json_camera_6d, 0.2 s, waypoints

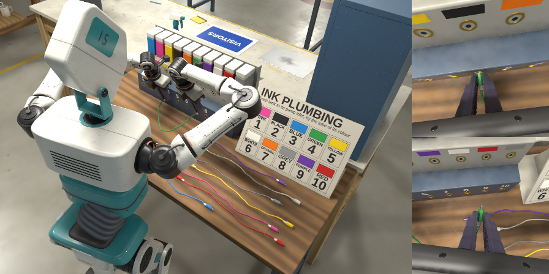R -27 -109 1459, 27 52 81, 61 56 -56, 13. L -188 -188 1665, 20 47 86, 79 44 -43, 13. Base. Camera 1071, 3 -73 -69
{"right": {"position": [-0.027, -0.109, 1.459], "rotation": [0.747, -0.642, 0.171, 0.609, 0.559, -0.562], "gripper": 0.013}, "left": {"position": [-0.188, -0.188, 1.665], "rotation": [0.576, -0.766, 0.286, 0.792, 0.438, -0.425], "gripper": 0.013}, "base": [0.000, 0.000, 0.000]}

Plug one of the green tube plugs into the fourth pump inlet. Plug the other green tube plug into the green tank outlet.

{"right": {"position": [-0.027, -0.108, 1.459], "rotation": [0.747, -0.642, 0.171, 0.609, 0.559, -0.562], "gripper": 0.000}, "left": {"position": [-0.188, -0.187, 1.665], "rotation": [0.577, -0.765, 0.286, 0.792, 0.438, -0.426], "gripper": 0.026}, "base": [0.000, 0.000, 0.000]}
